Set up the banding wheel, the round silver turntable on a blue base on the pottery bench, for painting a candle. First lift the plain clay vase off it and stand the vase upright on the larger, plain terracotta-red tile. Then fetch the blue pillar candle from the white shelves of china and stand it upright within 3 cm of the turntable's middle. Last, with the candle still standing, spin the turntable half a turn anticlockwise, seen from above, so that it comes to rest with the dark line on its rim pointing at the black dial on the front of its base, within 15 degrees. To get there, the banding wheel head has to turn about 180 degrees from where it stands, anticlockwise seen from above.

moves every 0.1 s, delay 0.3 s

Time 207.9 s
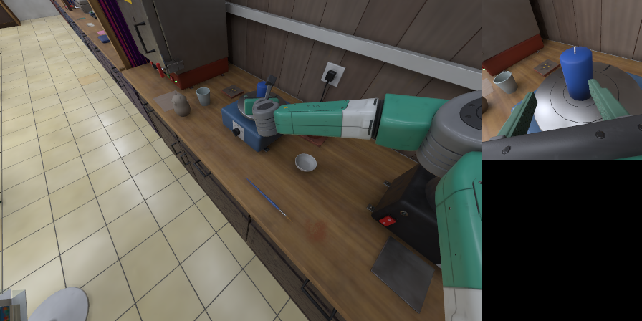C553 R513591394496538592600500505075e578537289

R484510520481501499461
R489512524482501500500
R493514526483501500500
R496515522486500500500
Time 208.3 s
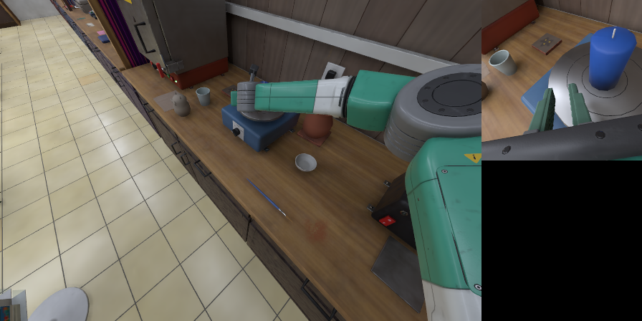C553 R504595399497559581600500503011e567534293

R497515513491500500500
R500516506
R501514503498501499500
R501511501
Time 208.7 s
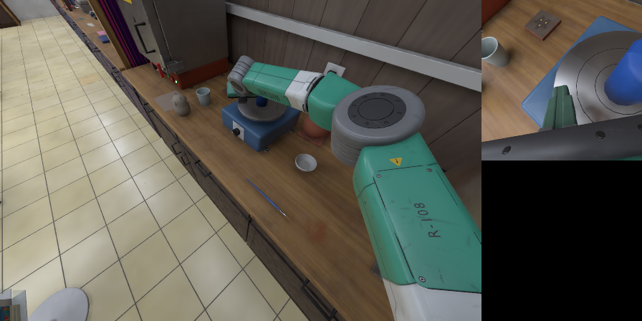C553 R501601409498576565600500503000e548545297

R500505500500500500500
hold
hold
hold
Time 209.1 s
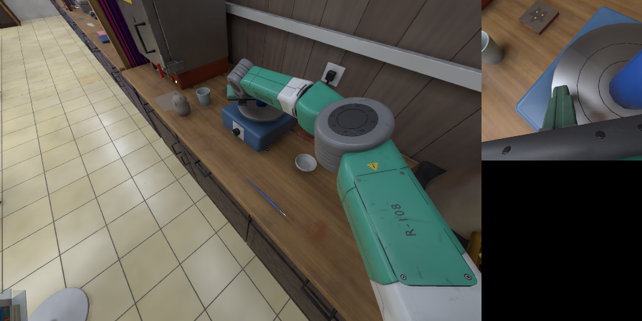C553 R501605410499577564600500502000e546548298

R501503496
R501503492
R503503485
R505503478
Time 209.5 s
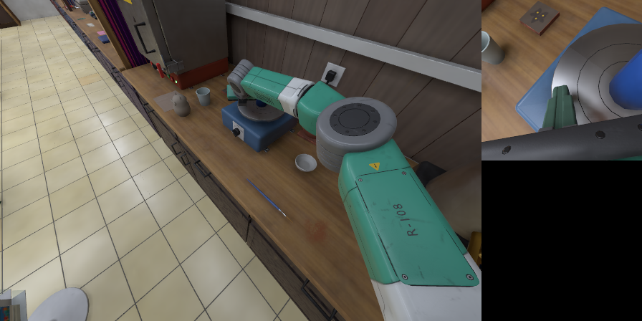C553 R501605409498576565600500503000e547548298

R511503472e530479494
R516503469e533476491
R523503469
R528503472
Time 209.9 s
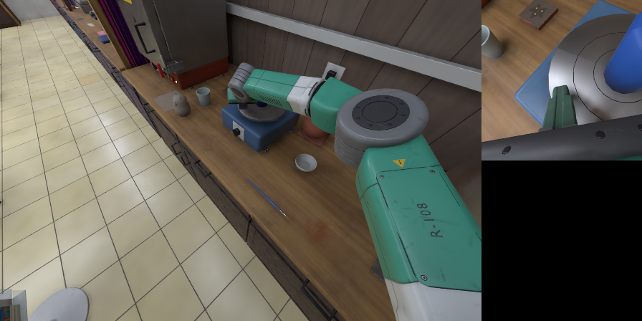C553 R502605403498576565600500503000e553544297

R533503478
R535503484
R537503490e527492488
R539503496e524495489
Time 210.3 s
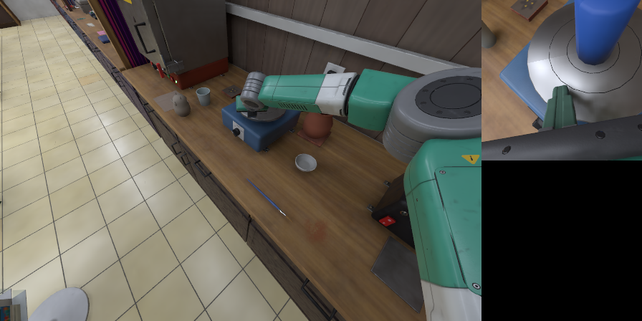C553 R511605391498576565600500503000e567535293

R540503503e521500491
R538503509e517505494
R534503516e511508497
R531503521e507512500
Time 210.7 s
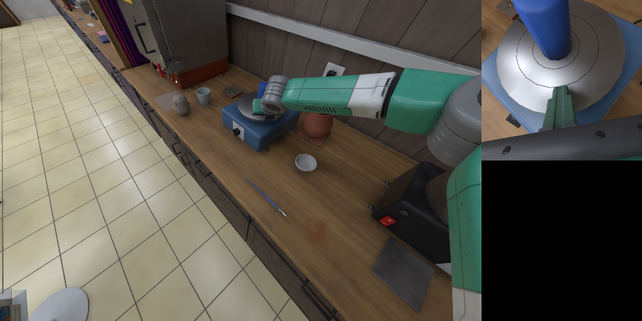C553 R528605388498577564600500503000e581532287

R526504526e499515505
R521503528
R514503528
R509503526
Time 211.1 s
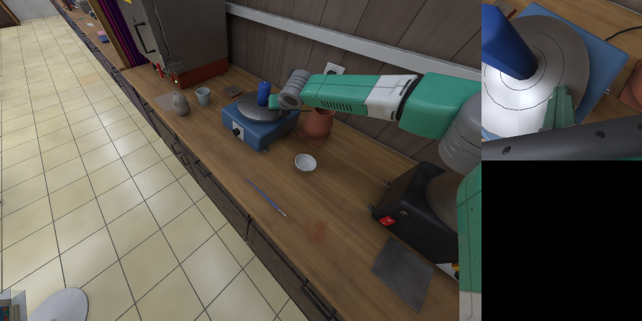C553 R540605395498577564600500503000e584534286

R505504522
R502504516
R501504511
R501504506
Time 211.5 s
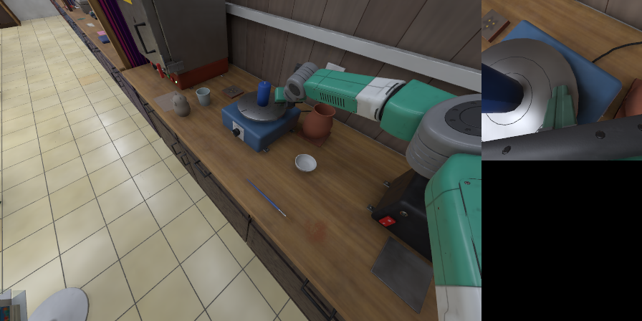C553 R546605406498577564600500503000e580542289

hold
R501504500
hold
hold
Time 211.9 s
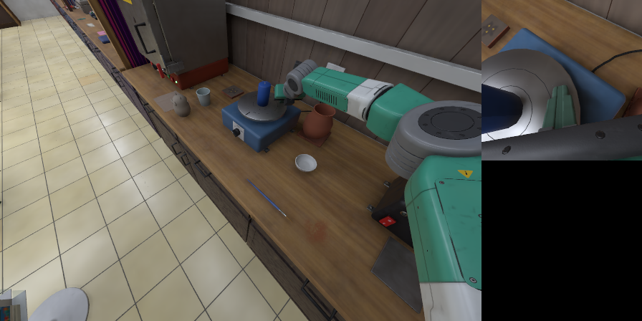C553 R546605411498576565600500503000e576546292

hold
R501495499
R501486498
R500479496
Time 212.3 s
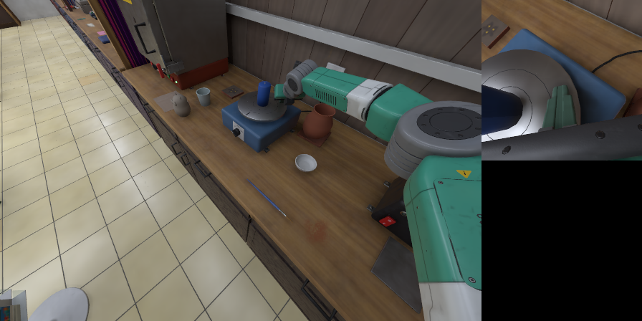C553 R546605411498576565600500503000e576546292

R500477492e507481494
R501476481e515472488
R501473471
R502471464
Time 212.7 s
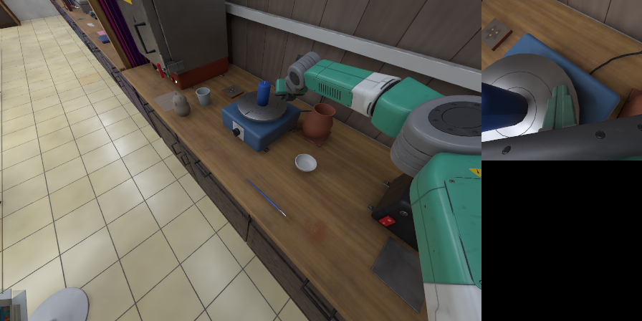C553 R546599410498576564600500502000e576543291

R501471461499500500540e530477476
R500471461499500500540e532490477
R501472463499500500540e532500478
R501477471500500500540e523501484
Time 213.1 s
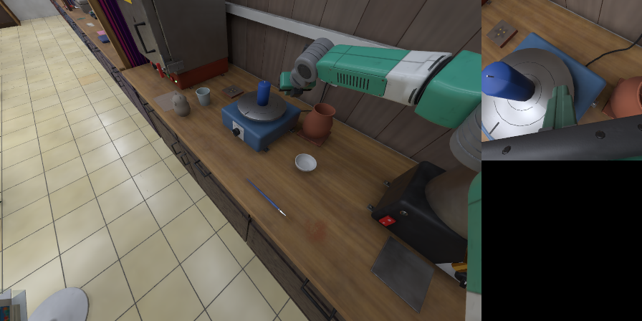C553 R547586395499576565600500502004e588528282

R500484480500500500540e515501489
R500492490499500501540e508503495
R500498496499499501527e503501498
Re500500500
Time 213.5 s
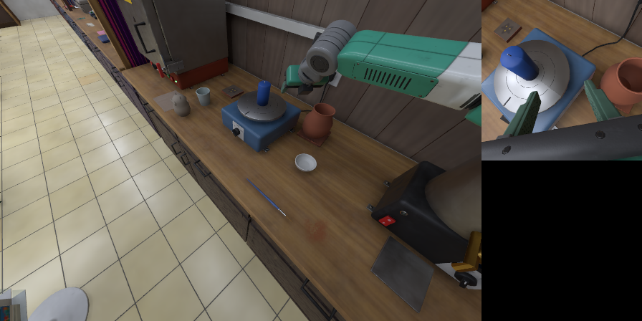C553 R547576383499576565600499502083e598528275

R500500500
hold
hold
hold
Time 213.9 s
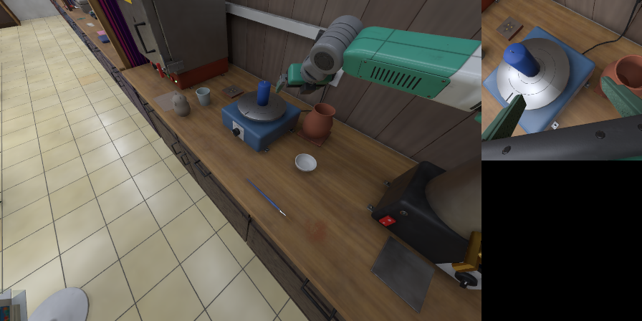C553 R547575382498577564600500503110e599528274

hold
hold
hold
hold
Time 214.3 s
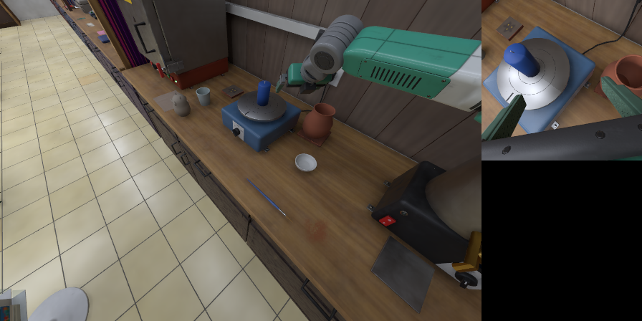C553 R547575382498577564600500503110e599528274

hold
hold
hold
hold
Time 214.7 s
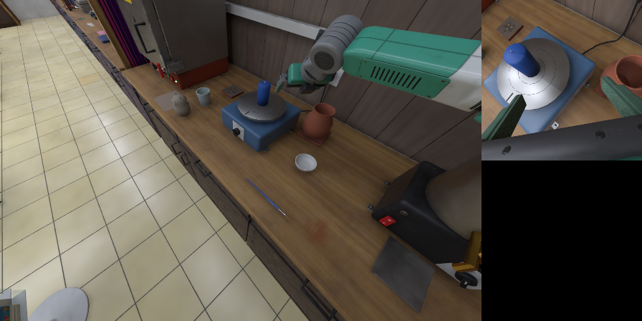C553 R547575382498577564600500503110e599528274

done
